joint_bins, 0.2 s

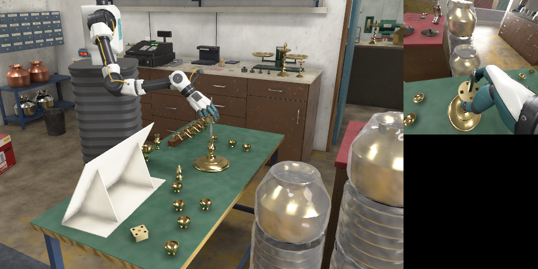R joints 12 34 85 12 -57 72, 538 -492 242, 42 24 -88, 50 -87 0, 52, tips 16 12 124, 24 78 125, 6 79 125, -10 43 55, -22 41 51. Torso joints 461. Base. Camera 433 -1968 740, 4 93 -37, 100 -4 -1

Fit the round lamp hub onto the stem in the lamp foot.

130 117 105 117 148 125 97 128 128 128 128 128 128 128 128 128 128 128 128 128 128 128 128 128 128 128
